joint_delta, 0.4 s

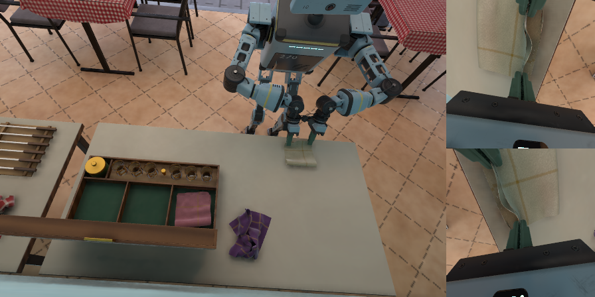R joints 110 22 -93 99 55 -76 -10, 571 -43 29, 43 7 -90, 90 0 43, 2. L joints 109 27 -92 105 54 -78 -9, 555 70 29, 43 -7 -90, -90 0 -43, 2. Torso joints 371. Base. Camera 1213 -401 1022, -50 3 -86, -6 100 6

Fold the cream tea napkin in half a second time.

R498501499503497500503498 L498501498505494500504503
